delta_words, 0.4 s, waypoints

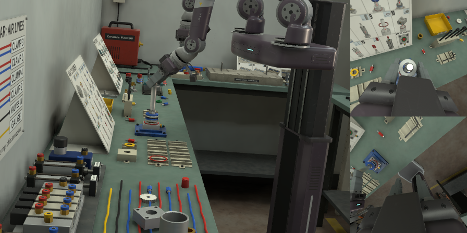R 65 271 2229, 0 100 0, 44 0 90, 40. L -50 348 2045, -62 73 28, 41 0 91, 47. Base. Camera 543, 2 22 97, 100 -9 0

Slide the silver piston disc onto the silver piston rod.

R near 1 L right 1 down 75 tipaway 0 close 10 B500500500
